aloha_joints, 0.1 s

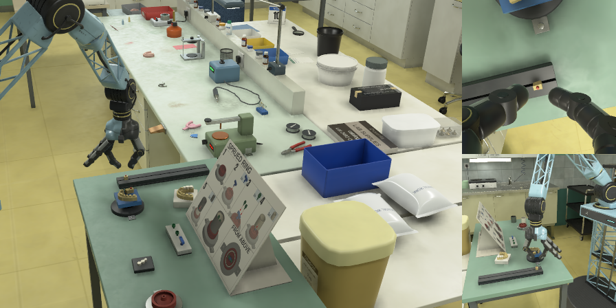R joints 21 41 34 114 -37 37 -108, 652 65 952, -1 0 -100, -82 57 1, 21, tips 0 -24 176, 30 124 158, 0 21 178, -30 121 161. Torso joints 581. Camera -192 -1585 1974, 55 69 -47, 79 -61 3
[0.364, 0.711, 0.598, 1.984, -0.642, 0.651, -1.888, 0.14, 0.000, -0.024, 0.176, 0.030, 0.124, 0.158, 0.000, 0.021, 0.178, -0.030, 0.121, 0.161, 0.581]

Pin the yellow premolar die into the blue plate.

[0.357, 0.755, 0.622, 1.972, -0.717, 0.646, -2.018, 0.14, 0.000, -0.025, 0.176, 0.030, 0.125, 0.157, 0.000, 0.021, 0.178, -0.030, 0.124, 0.158, 0.581]
